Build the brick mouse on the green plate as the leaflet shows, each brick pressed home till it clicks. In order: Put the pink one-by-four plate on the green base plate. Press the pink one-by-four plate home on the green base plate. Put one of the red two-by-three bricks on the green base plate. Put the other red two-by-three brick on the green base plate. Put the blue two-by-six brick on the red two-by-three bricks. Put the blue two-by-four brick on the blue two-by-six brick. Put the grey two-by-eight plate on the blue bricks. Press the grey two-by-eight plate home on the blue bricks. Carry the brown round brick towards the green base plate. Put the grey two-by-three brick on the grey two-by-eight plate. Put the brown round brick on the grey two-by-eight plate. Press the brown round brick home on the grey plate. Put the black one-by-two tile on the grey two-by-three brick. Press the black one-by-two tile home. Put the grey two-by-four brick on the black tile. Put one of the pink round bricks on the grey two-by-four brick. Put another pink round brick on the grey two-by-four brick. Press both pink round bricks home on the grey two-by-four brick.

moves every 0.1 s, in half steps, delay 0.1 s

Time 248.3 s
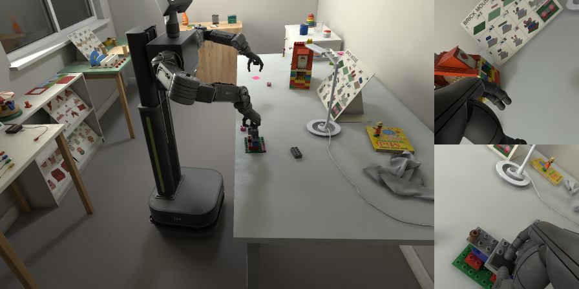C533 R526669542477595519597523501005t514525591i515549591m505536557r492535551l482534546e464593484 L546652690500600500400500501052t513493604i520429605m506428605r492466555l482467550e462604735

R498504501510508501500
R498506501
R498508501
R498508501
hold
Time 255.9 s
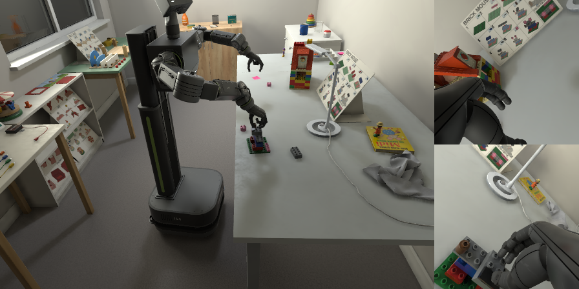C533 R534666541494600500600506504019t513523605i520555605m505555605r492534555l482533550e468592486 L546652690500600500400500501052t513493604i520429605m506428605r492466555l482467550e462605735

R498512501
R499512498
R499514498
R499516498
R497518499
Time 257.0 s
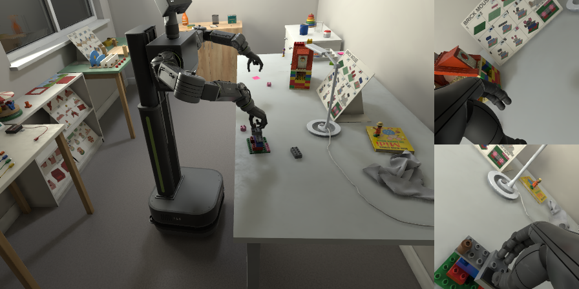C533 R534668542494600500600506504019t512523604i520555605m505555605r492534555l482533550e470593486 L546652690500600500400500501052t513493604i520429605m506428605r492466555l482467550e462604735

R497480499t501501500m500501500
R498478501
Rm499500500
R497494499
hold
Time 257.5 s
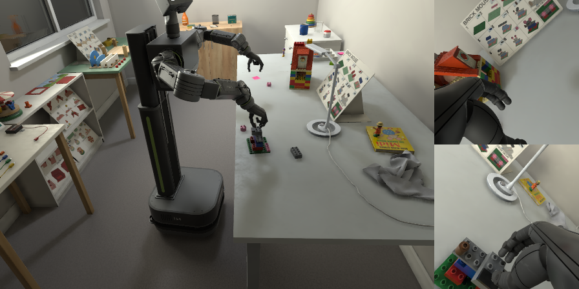C533 R534665542495600500600505505019t513524604i520556605m505556605r492534555l482533550e469591486 L546652690500600500400500501052t513493604i520429605m506428605r492466555l482467550e462604735

hold
R497490499t500493500i500506500m500506500
R501480497t500488500i500511500m500511500
R526482486t500486500i500512500m500513500
R556490472499496498500t500491500i500508500
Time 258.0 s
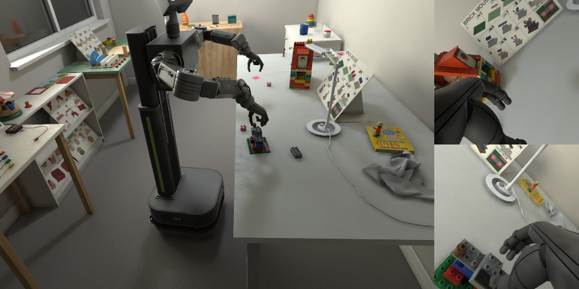C533 R535663541495600500600505505035t513516605i520564605m505564605r492534555l482533550e468591486 L546652690500600500400500501052t513493604i520429605m506428605r492466555l482467550e462604735

R590498456500494496500e532490517
R615502443500492496500e546490525
R631506436500492496500e560496536
R635512434501492493500e568506543
R623530441501494493500
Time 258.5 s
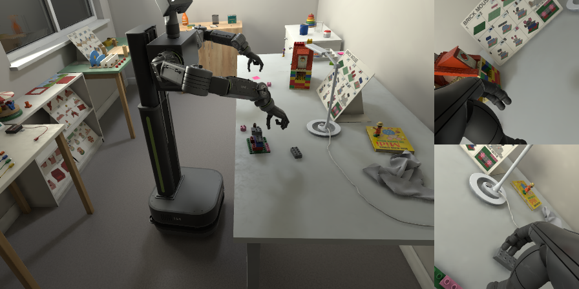C533 R560664529496600500599504510048t513509605i520569605m505570605r492534555l482533550e479589492 L546652690500600500400500501052t513493604i520429605m506428605r492466555l482467550e462604735

R604550448501494493500
R580556459499496494500
R558552469499496494500
R532532480
R513516491
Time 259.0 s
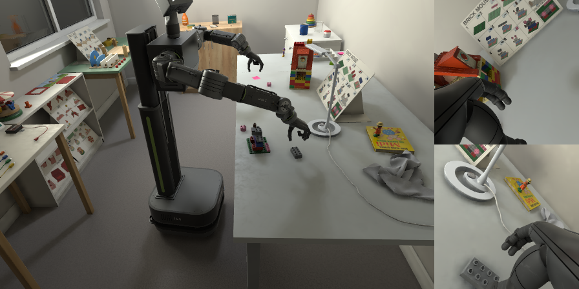C533 R577674521499600500599501514048t513509605i520569605m505570605r492534555l482533550e489597499 L546652690500600500400500501052t513493604i520429605m506428605r492466555l482467550e462604735

R503504496
hold
hold
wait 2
R494518501
R492538502
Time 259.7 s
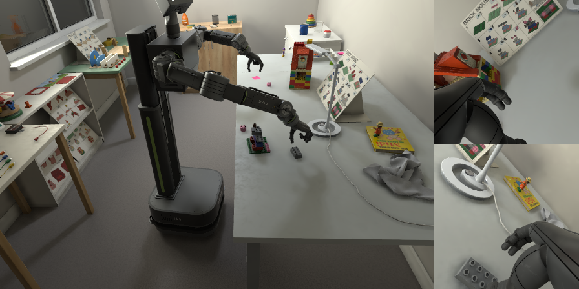C533 R578675520500600500599500514048t513509605i520569605m505570605r492534555l482533550e490599500 L546652690500600500400500501052t513493604i520429605m506428605r492466555l482467550e462604735

R489552501499502498500
R491552500e511522512
R494546501
R496540500
R497528499
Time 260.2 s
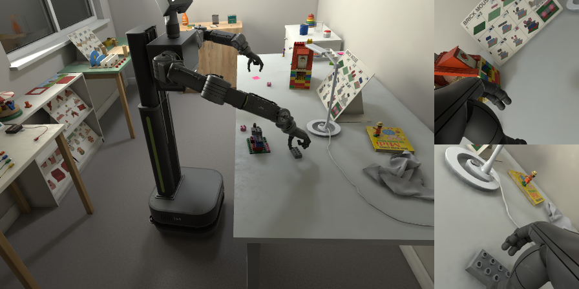C533 R577685521500600500599500513048t513509605i520569605m505570605r492534555l482533550e491603502 L546652690500600500400500501052t513493604i520429605m506428605r492466555l482467550e462604735

R497518499
R497510499
hold
hold
hold
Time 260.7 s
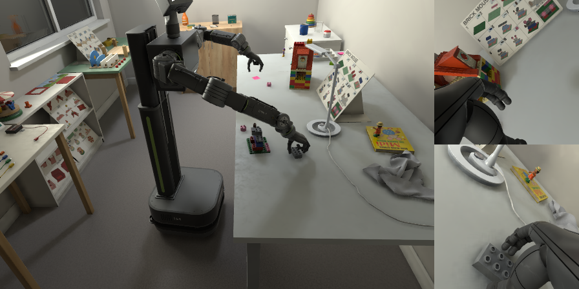C533 R577689521500600500599500513048t513509605i520569605m505570605r492534555l482533550e492606503 L546652690500600500400500501052t513493604i520429605m506428605r492466555l482467550e462604735

Rt500504500i500497500m500497500
R497498499t500510500i500492500m500492500
Rt500512500i500488500m500488500
Rt500505500i500498500m500498500
Rt501517496i499492499m500493498r500500498l500500498
R497498499t503529489i498486496m500487495
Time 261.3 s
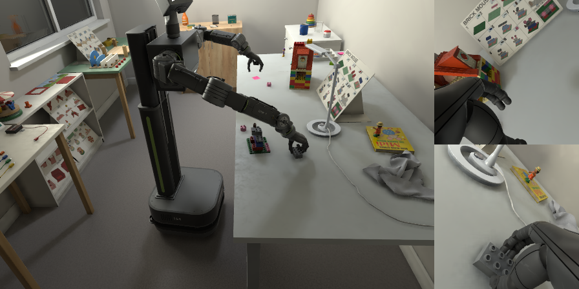C533 R577689521500600500599500513031t513519605i520561605m505562605r492534555l482533550e492606503 L546652690500600500400500501052t513493604i520429605m506428605r492466555l482467550e462604735

Rt504534484i498481494m500482493r500500497l501500498
Rt503532486i498481494l501501498
Ri498480494m499482493r500500498
Rt503529488i498481495m499483494r500500498l500500498
R497496499t503526490i499485496m499486495r500500498l500500498
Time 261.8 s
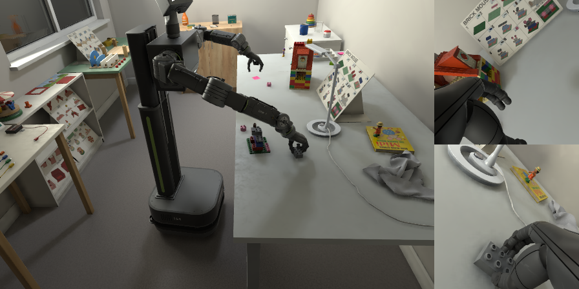C533 R577689520500600500599500513026t513522604i520560605m506560605r492534551l483533546e492606503 L546652690500600500400500501052t513493604i520429605m506428605r492466555l482467550e462604735

R497490499t502522493i499488497m499489497r500500498
R497480499t501518494i499490497m499491497r500500498l500500498
R497468499t501515496i499491498m499492498l500501498
R498458501t501513496i499492498m500493498r499501498
R496450502t501513497
